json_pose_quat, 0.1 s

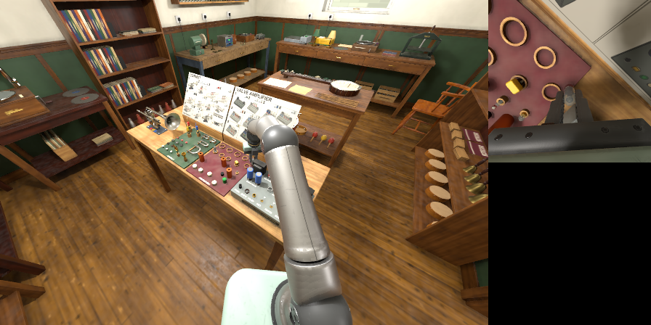R 680 158 56, 0 0 -100, 23 -97 0, 17. Head 5 46. Camera 13 156 718, 70 6 -72, 8 -100 0
{"arm": {"position": [0.680, 0.158, 0.056], "rotation": [0.000, 0.993, 0.116, 0.001], "gripper": 0.017}, "head": [0.079, 0.799]}

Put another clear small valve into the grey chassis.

{"arm": {"position": [0.679, 0.159, 0.073], "gripper": 0.010}, "head": [0.077, 0.799]}
